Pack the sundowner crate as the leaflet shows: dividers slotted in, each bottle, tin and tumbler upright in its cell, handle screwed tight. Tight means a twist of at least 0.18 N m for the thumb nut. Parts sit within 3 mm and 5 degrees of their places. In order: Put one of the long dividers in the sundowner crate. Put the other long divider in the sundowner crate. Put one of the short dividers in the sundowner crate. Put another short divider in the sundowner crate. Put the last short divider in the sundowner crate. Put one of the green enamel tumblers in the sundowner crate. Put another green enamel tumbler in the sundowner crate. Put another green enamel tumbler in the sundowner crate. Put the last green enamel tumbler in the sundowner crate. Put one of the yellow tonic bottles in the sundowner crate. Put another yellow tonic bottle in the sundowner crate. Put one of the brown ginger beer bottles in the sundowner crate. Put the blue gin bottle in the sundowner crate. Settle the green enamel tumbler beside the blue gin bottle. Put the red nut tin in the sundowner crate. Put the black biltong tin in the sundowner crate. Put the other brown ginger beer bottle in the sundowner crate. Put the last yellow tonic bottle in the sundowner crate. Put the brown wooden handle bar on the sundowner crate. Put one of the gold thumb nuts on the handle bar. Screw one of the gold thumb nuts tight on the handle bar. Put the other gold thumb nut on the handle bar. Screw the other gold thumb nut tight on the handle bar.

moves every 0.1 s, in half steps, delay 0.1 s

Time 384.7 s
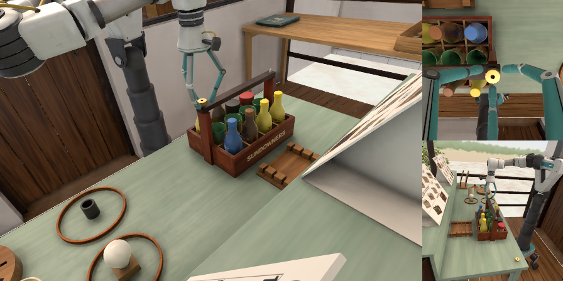C537 R486583409500600501402500480039t500474699i522513700m477513700e405524370

hold
hold
Rt500502501i497498500m503498500
Rt500504501i495497500m505497500
Rt500505500m505497500
Rt500506500i495497500m505497500
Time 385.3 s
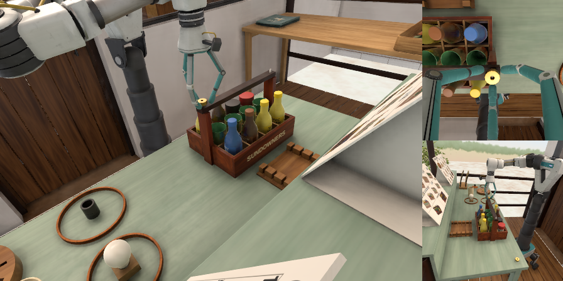C537 R487584409500600501402500480032t500477700i519511700m481511700e405524370

Rt500506500i495497500m505497500
Rt500505500i495497500m501499500
Rt500502499i499499499m502499499
Rt500508497i491495496m510494496
R500500504500504500500t500513495i485492494m517490493
R500498504499526498500i485491495m517490494
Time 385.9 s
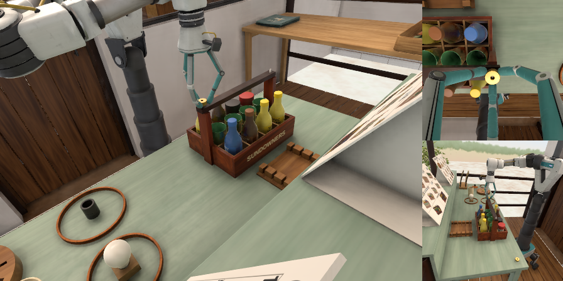C537 R487584409500600501402500480023t500482699i515508699m484509700e405524370

R499498503500556500500
R499498503498592501500t500511497
R499498503498618501500i484491494
R499498503498630501500i484492494
R499498503500636500500
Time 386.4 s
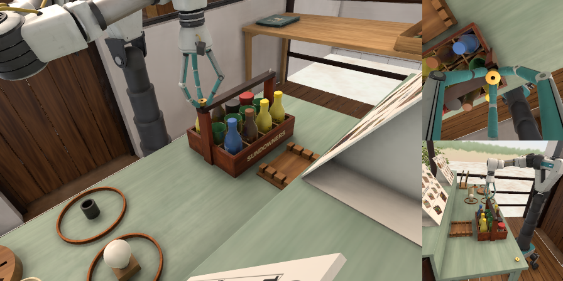C537 R487584409500600500407500537022t500483699i515508699m485509699e405526370

R499498503500636500500t500513496i482491493m517489493
R500498504500638500500t500511497i484492494m515490495
R500498504500638500500t500513496i482490493m517489494e496504500
R500498504500638500500t500511497i484492494m515491495
R499498503500636500500t500513496i481491493m516490494
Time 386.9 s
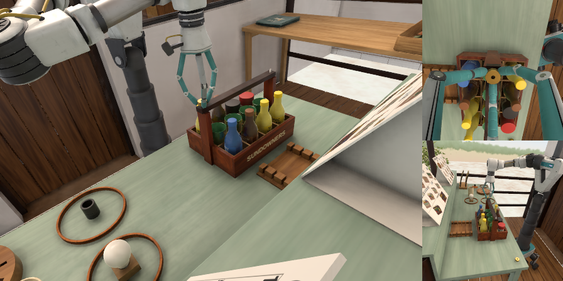C537 R487584408500600500485500599021t500483699i515508699m486509699e405528371

R499496503500636500500t500515496i479490492m518488493
R499496503500638500500t500511497i483492494m514491495
R500498504500638500500t500513496i481491493m516490494e495490496
R500498504500638500500t500511497i483493494m514491495
R499498503501636502500t500513496i481492493m516490494
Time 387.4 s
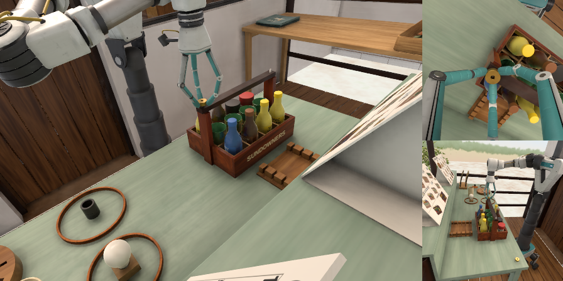C537 R487584408500600500578500563021t500483699i515508699m485509699e405530371

R499498503501636502500t500515495i479490492m518489493e493502500
R499498503500638500500t500517494i477489490m520488491
R499498503500638500500t500511497i483493494m514492495
R499498503500638500500t500512496i482492493m515491494e494504501
R499498503500638500500t500511497i483492494m514492495e494486494
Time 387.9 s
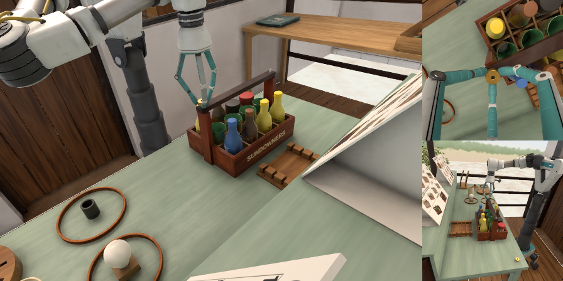C537 R486584408500600500593500464021t500483699i515508699m485509699e405530371

R499498503500638500500t500513496i481491493m517491494
R499498503500638500500t500512496i482492493m516491494
R499498503500636500500t500514495i480491492m518490493
R501498502500636500500t500512496i482492493m516491494e497506502
R501496502500634500500t500514495i480490492m518490493
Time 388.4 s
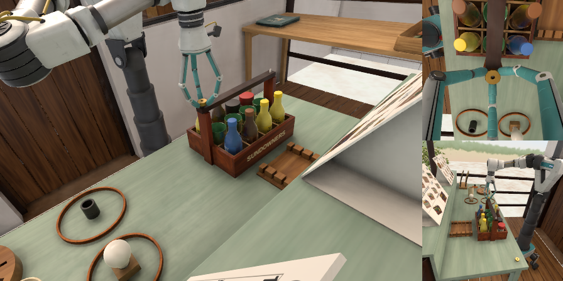C537 R486584408500600501526501403021t500483699i515508699m485508699e405529371

R501496502500620500500t500511497i484492494m515492495
R499496503500598500500t500513496i482491493m517491494
R499496503500560500500t500515495i480490492m520490492
R499496503500528500500t500516495i478488491m522489492
Rt500511497i484492494m515492495
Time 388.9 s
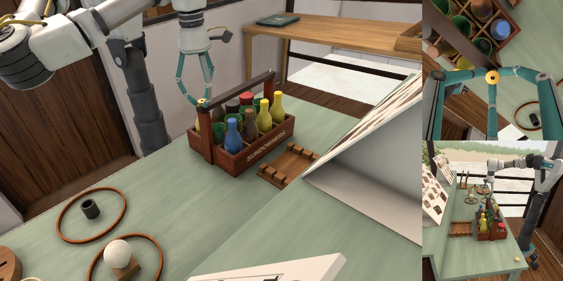C537 R486584409500600501445501416021t500483699i514508699m485509700e405531372

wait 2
Rt500506498i492496497m508496497
Rt500501500i500499500m501500500
Rt500499500i501500500m499500500
Rt500499500i501501500m499501500
Rt500498500i501501500m499501500
R499498503t500498500i502501500m498501500
Rt500494500i505503500m495503500
Rt500495500
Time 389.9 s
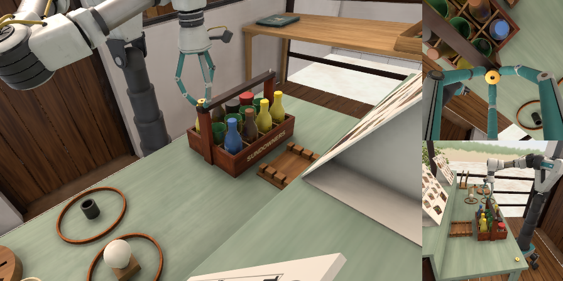C537 R486584408500600501444501417029t500479700i518510699m482510700e405531372

hold
hold
R499498503500486500500
R499498503500460500500
R499498503500428500500
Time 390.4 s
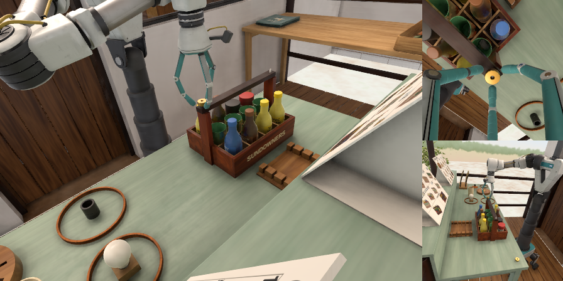C537 R486584408500600501448501415038t500475700i521512699m478513700e405531372

R498498504500398500500
R498498504499380498500
R498498504499370498500e492482495
R499498503499368498500
R500496504500366500500
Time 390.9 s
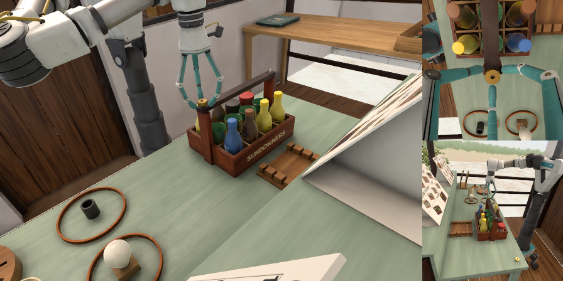C537 R486584408500600501526501403038t500475700i521512699m478513700e405530371

R500498504500366500500
R499498503500366500500
R499498503500368500500
R499496503499368498500
R499496503499368498500
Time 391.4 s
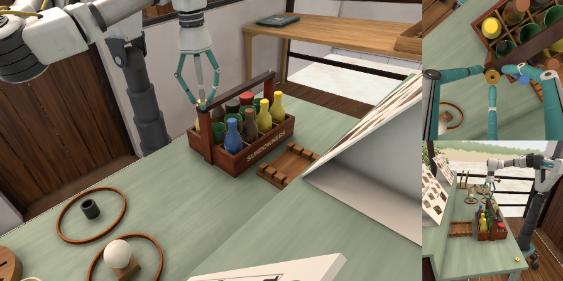C537 R486584407500600501596500471038t500475700i521512699m478513700e405527371

R498498504500366500500e494484494
R498498504500366500500
R499498503500368500500
R499496503499368498500
R499498503499368498500
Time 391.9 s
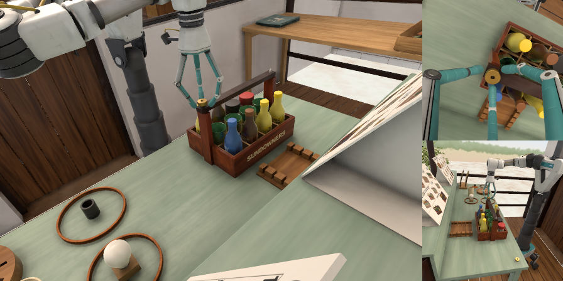C537 R487584408500600501581500558038t500475700i521512699m478513700e405524370

R499498503499366498500
R499498503500366500500
R499498503500366500500e495486496
R499496503500368500500
R499496503499368498500
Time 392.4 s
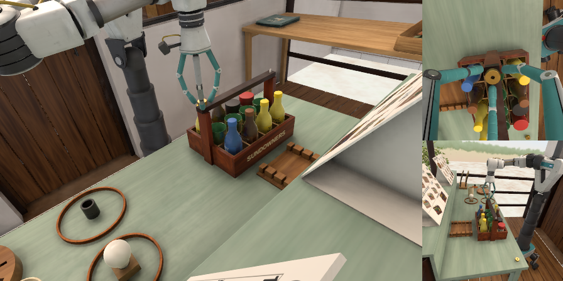C537 R487584408500600501483499599038t500475700i521512699m478513700e405523369

R499496503499368498500
R500498504499366498500
R500498504500366500500
R499498503500366500500
R499498503500368500500e493486497
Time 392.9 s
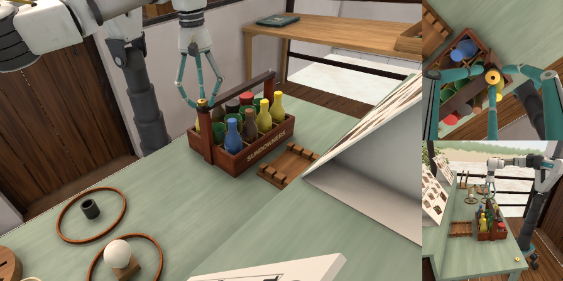C537 R487584409500600501408500538038t500475700i521512699m478513700e405521369

R499498503499378498500
R500498504499394498500
R499498506499424498500
R498498504500458500500
hold
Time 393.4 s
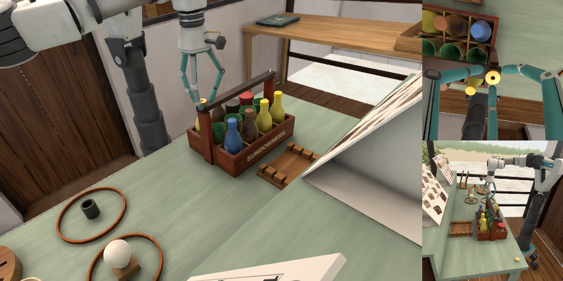C537 R487584409500600500408500460038t500475700i521512699m478513700e405519369

R499498503500496500500
hold
hold
Rt500505500i496498500m506497499
hold
Rt500505500i496498500
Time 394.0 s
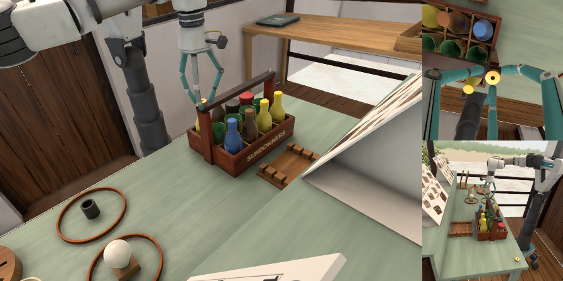C537 R487584409500600501410500457032t500478700i520511699m480511700e405519369

Rt500505500i496497500m504498500
Rt500505500i496497500m504498500
Rt500505500i496497500m499500500
Rt500504498i495497498m505497498
Rt500510496i487493495m513492495
Rt500514494i482489492m520488492
R498498504t500511497i486491495m515491495
R498498504500514500500t500511497i486491495
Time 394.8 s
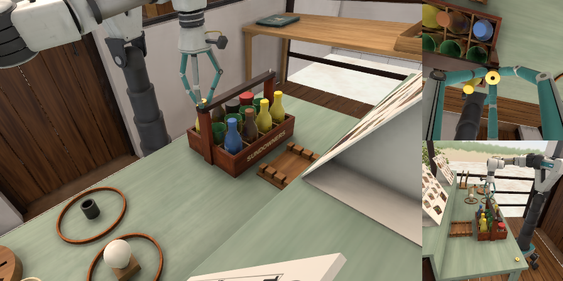C537 R487584409500600501410500457022t500484699i515509699m484510699e405519369

R499498503500540500500m515491495
R499496503500572500500t500512496i485491494
R499496503500602500500i484492494m514489495
R499496503500622500500t500513496i483492494m514489494
R499496503500630500500m515488494
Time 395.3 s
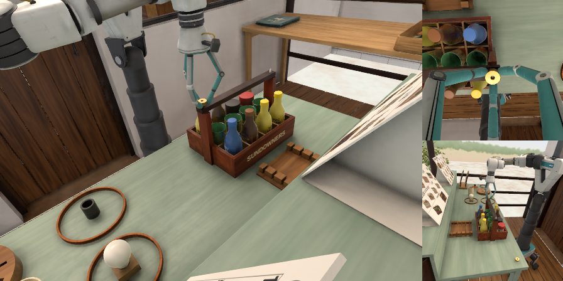C537 R487584409500600501400500492022t500483699i515508699m485510699e404520369

R499498503500632500500i483491493e497502499
R499498503500634500500t500514495i482490493m517488493
R499496503500634500500i481490493
R500496504501634502500t500515495i480489492m518487492
R500498504501632502500m519486492
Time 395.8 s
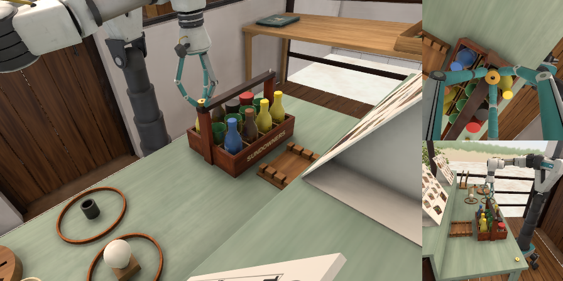C537 R487584408501600500440500580021t500484699i515509699m485510699e404522369

R500498504501632502500
R499496503498634501500t500516495
R499496503498634501500
R499496503500634500500e494504501
R499496503500632500500
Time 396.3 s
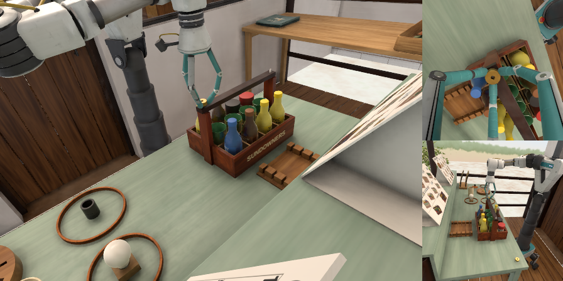C537 R487584408500600500527500596021t500484699i515509699m485509699e405524370

R499496503500634500500
R499496503500634500500
R499496503500634500500
R499496503500632500500
R499496503500632500500e496504500
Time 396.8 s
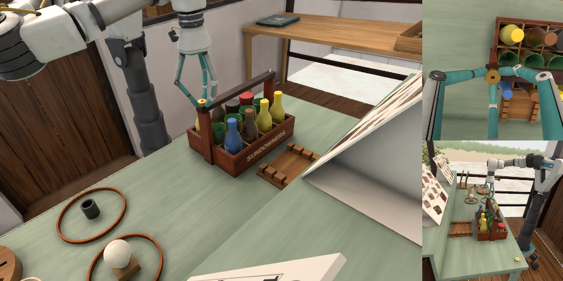C537 R487584407500600500598500518021t500484699i515509699m485509699e405526370

R499496503500634500500
R499496503500634500500m518485492
R499498503501634502500
R499496503501632502500
R499496503500632500500
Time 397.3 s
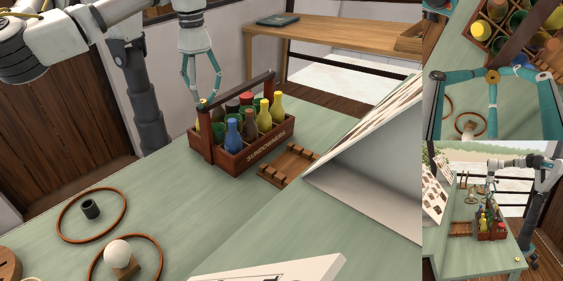C537 R486584408500600500568500426021t500484699i515509699m485509699e405528371

R499496503498634501500e494506501
R499496503498634501500
R499496503500624500500
R499498503500606500500
R498496504500576500500
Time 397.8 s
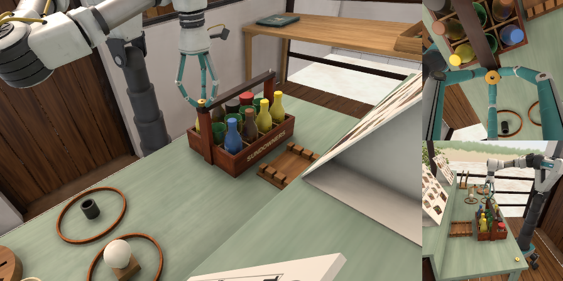C537 R486584408499600501483501401021t500483699i514509699m485509699e405530372

R499496503500542500500
hold
hold
hold
Rt500512496i485491494m514489494
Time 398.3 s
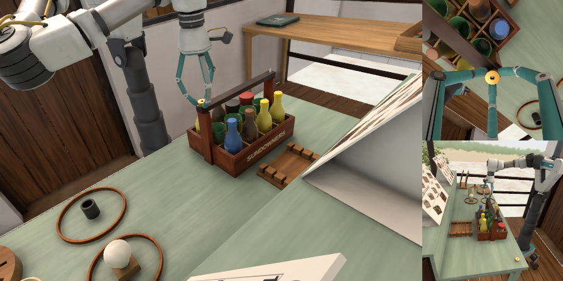C537 R486584408500600501444501417021t500483699i514509699m485509699e405531372

Rt500504499i495497498m505496498
Rt500499500i501500500m499500500
Rt500499500i501501500m499501500
Rt500498500i501501500m499501500
Rt500498500i502501500m499501500
Rt500495500i505503500m496502500
Rt500495500i505503500m496502500
Rt500496500i504502500
hold
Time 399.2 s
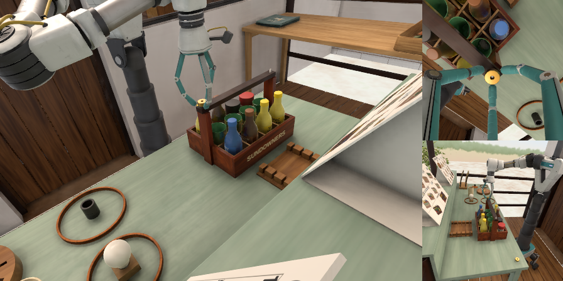C537 R486584408500600501444501417035t500476699i521513699m479512699e405531372

R498498504498496501500
R498498504500474500500
R498498504500444500500
R499498503500412500500
R499498503499388498500
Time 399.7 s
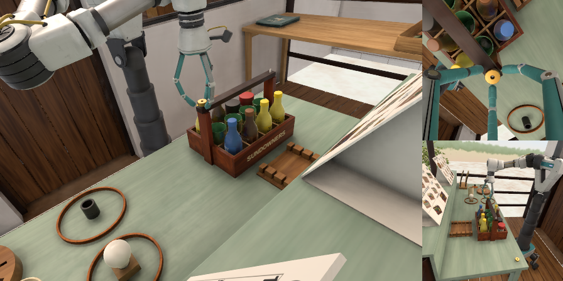C537 R486584408500600501462501408037t500475699i522513699m479512699e405531372

R499496503499374498500e493482493
R499496503499368498500
R499498503500366500500
R500498504500366500500
R499498503500368500500
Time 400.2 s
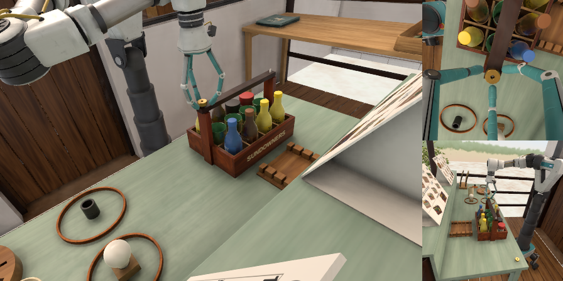C537 R486584408500600500554500416037t500475699i522513699m479512699e405528371

R499496503500368500500
R499496503500368500500
R500496504500366500500e495484496
R500498504500366500500
R499498503500366500500
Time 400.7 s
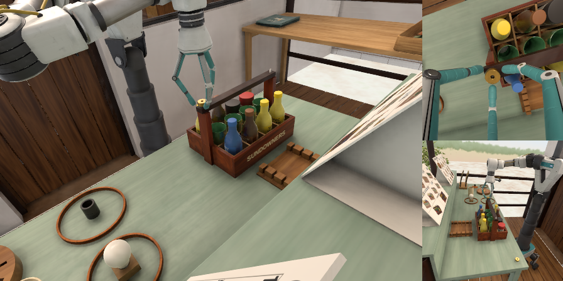C537 R487584407500600500600500501037t500475699i522513699m479512699e405526370

R498498504500368500500
R497498502499368498500
R498498504499368498500
R498496501500366500500
R499496503500366500500
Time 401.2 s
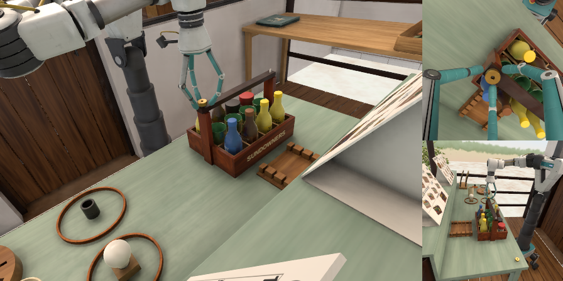C537 R487584408500600500552500585037t500475699i522513699m479512699e404524370

R499496503500368500500e494486494
R499498503499368498500
R499496503499368498500
R500498504500366500500
R500498504500366500500
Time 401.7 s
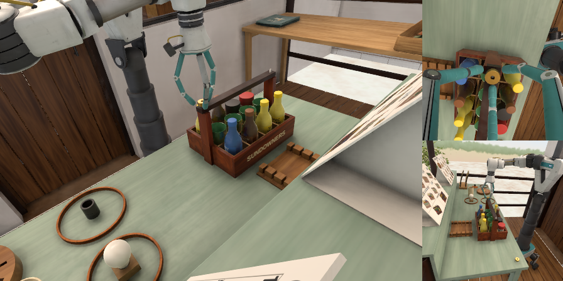C537 R487584408500600500455500589037t500475699i522513699m479512699e404522369

R500498504500366500500
R499498503499368498500e493488497
R499498503499368498500
R499498503500370500500
R499498503500384500500
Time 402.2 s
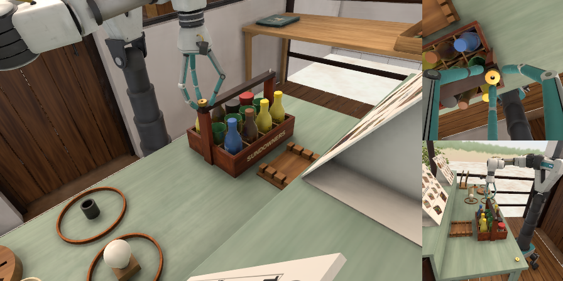C537 R487584409500600500400500509037t500475699i522513699m479512699e405520369

R499498503500406500500
R499498503500442500500
R499496503500472500500
hold
hold
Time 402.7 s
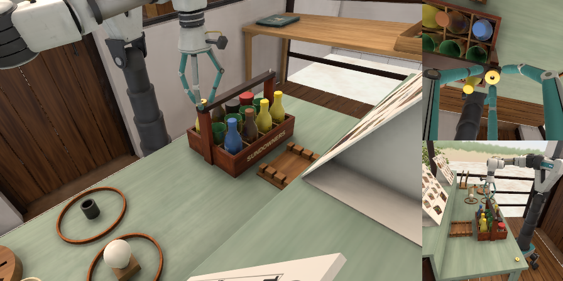C537 R486584409500600501410500457037t500475699i522513699m479512699e405520369

hold
Rt500502500i498498500m502499500
R498498504t500505500i496497500m504498500
R498500504
Rt500505500i496498500m504498500
Rt500505500i496498500m504498500
Ri496498500m504498500
